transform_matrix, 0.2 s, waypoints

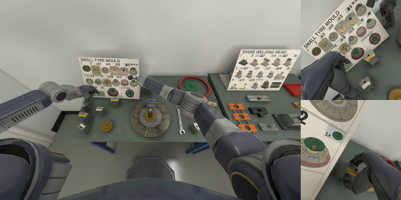R 651 18 59, 0 0 -100, 94 -34 0, 34, tips 15 23 124, 23 72 125, 6 72 125, -10 43 56, -22 42 51. L 474 342 172, 0 0 -100, -98 17 0, 63, tips 15 8 124, 15 -97 126, 6 -43 74, -10 -40 66, -21 -39 59. Base. Head 0 56. Camera 107 3 703, 56 0 -83, 0 -100 0
right matrix: 0.344 0.939 -0.001 0.651 0.939 -0.344 -0.003 0.018 -0.003 0.000 -1.000 0.059; gripper: 0.034; thumb: 0.015 0.023 0.124; index: 0.023 0.072 0.125; middle: 0.006 0.072 0.125; ring: -0.010 0.043 0.056; little: -0.022 0.042 0.051
left matrix: -0.173 -0.985 0.002 0.474 -0.985 0.173 -0.003 0.342 0.003 -0.002 -1.000 0.172; gripper: 0.063; thumb: 0.015 0.008 0.124; index: 0.015 -0.097 0.126; middle: 0.006 -0.043 0.074; ring: -0.010 -0.040 0.066; little: -0.021 -0.039 0.059
base: 0.000 0.000 0.000
head: 0.002 0.972

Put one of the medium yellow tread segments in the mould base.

right matrix: 0.344 0.939 0.000 0.652 0.939 -0.344 -0.003 0.017 -0.002 0.001 -1.000 0.095; gripper: 0.019; thumb: 0.020 0.065 0.105; index: 0.021 0.047 0.117; middle: 0.005 0.048 0.116; ring: -0.010 0.044 0.056; little: -0.021 0.041 0.052
left matrix: -0.172 -0.985 0.003 0.473 -0.985 0.172 -0.003 0.342 0.002 -0.003 -1.000 0.172; thumb: 0.014 0.008 0.124; index: 0.015 -0.101 0.125; middle: 0.006 -0.043 0.073; little: -0.021 -0.039 0.060
